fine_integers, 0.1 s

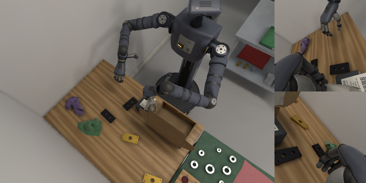R 550 -225 173, 15 8 -99, 85 49 17, 35, tips 15 22 124, 21 72 125, 4 72 125, -13 72 122, -28 74 109. L 555 54 293, 1 0 -100, -36 93 0, 0, tips 13 -40 124, 21 -51 126, 3 -52 126, -13 -47 122, -27 -49 110. Base. Camera 950 390 1386, -29 -34 -89, -69 72 -5
54954,-22530,17266,15260,26339,2245,3522,1536,2175,12439,2085,7186,12504,379,7208,12500,-1280,7221,12185,-2772,7450,10881,55494,5441,29318,-5777,30816,-11,0,1312,-3977,12441,2140,-5130,12588,289,-5161,12582,-1277,-4696,12210,-2725,-4921,10961,0,0,0

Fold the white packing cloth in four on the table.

54946,-22538,17274,15258,26334,2239,3522,1535,2096,12465,2109,7256,12509,383,7177,12516,-1277,7227,12182,-2764,7456,10878,55185,8461,29351,-5179,31015,23,0,1940,-7106,10918,1907,-3196,11661,496,-4208,12046,-1276,-4684,12206,-2716,-4918,10962,-5,0,-2
